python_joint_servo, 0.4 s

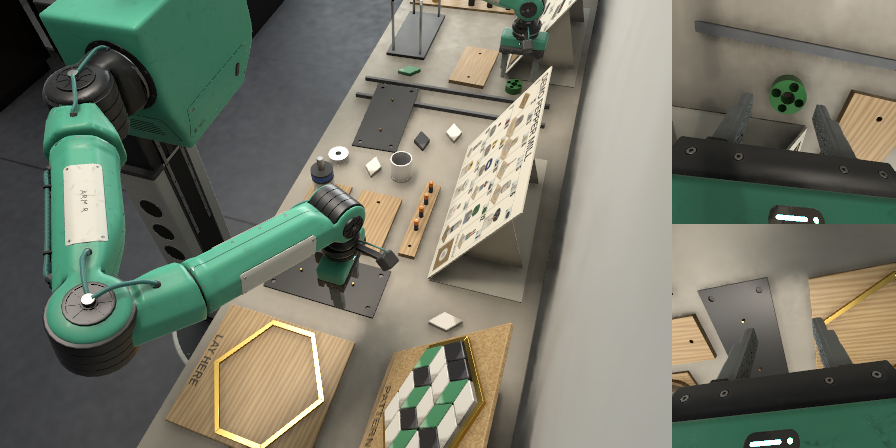R joints 83 55 -100 117 -101 78 -117, 498 -253 130, 0 0 -100, -1 -100 0, 60. L joints 71 53 -87 53 88 -73 -90, 675 575 52, 0 0 -100, -100 1 0, 65. Torso joints 773. Base. Camera 759 -744 975, -30 57 -77, 93 37 -10
right.servo_j([1.456, 0.961, -1.750, 2.037, -1.757, 1.356, -2.035])
right.gripper.move(0.060)
left.servo_j([1.239, 0.917, -1.518, 0.921, 1.534, -1.273, -1.572])
left.gripper.move(0.065)
torso.move(0.773)
base.move(0.000, 0.000, 0.000)

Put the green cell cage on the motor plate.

left.servo_j([1.200, 0.899, -1.512, 0.895, 1.532, -1.239, -1.580])
